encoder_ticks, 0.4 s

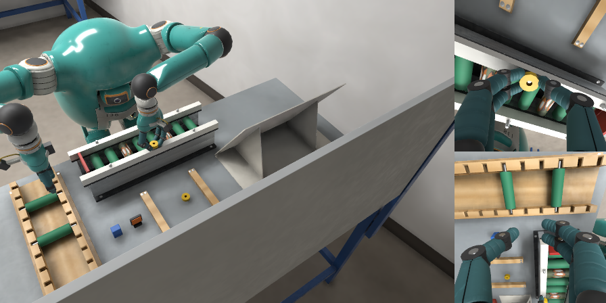R joints 122 90 -73 100 -71 103 41, 483 -332 184, 0 0 -100, -100 0 0, 32, tips 0 -25 145, 12 24 146, -12 24 146. L joints 135 43 -85 96 -67 87 11, 454 -12 128, -1 1 -100, 34 -94 -1, 17, tips 0 18 145, 12 -16 145, -12 -17 146. Torso joints 387. Base. Camera 1207 -290 984, -52 40 -75, 56 82 5
3439,3070,1216,3187,1243,3220,2513,32,0,-25,145,12,24,146,-12,24,146,3587,2535,1084,3139,1285,3036,2169,17,0,18,145,12,-16,145,-12,-17,146,387,0,0,2048

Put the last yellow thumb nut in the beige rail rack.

3438,3070,1216,3188,1243,3219,2513,32,0,-25,145,12,24,146,-12,24,146,3645,2539,1006,3141,1335,2984,2772,3,0,-2,136,12,-3,141,-12,-2,140,387,0,0,2048
